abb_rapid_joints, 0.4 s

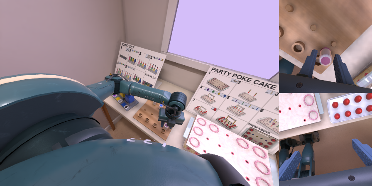R joints 96 87 -70 127 -73 111 -137, 300 -361 293, 0 0 -100, 0 -100 0, 110. L joints 58 29 -79 112 -118 95 -75, 363 72 39, -1 0 -100, 45 -89 0, 36. Torso joints 404. Base. Head 38 46. Camera 93 50 533, 55 43 -72, 62 -79 0
T_ROB_R: MoveAbsJ [96.3,87.0,-69.9,127.0,-73.1,110.6,-136.8], vmax, fine, tool0;
T_ROB_R: g_MoveTo 110.0;
T_ROB_L: MoveAbsJ [57.6,29.3,-79.2,111.8,-117.9,94.6,-74.6], vmax, fine, tool0;
T_ROB_L: g_MoveTo 36.0;
Set_torso [404.0];
Set_base [0.0,0.0,0.0];
Set_head [38.0,46.1];

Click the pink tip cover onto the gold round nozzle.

T_ROB_L: MoveAbsJ [57.1,29.3,-79.7,111.3,-118.6,93.7,-75.0], vmax, fine, tool0;
Set_base [0.0,-0.2,0.0];
Set_head [37.9,46.1];
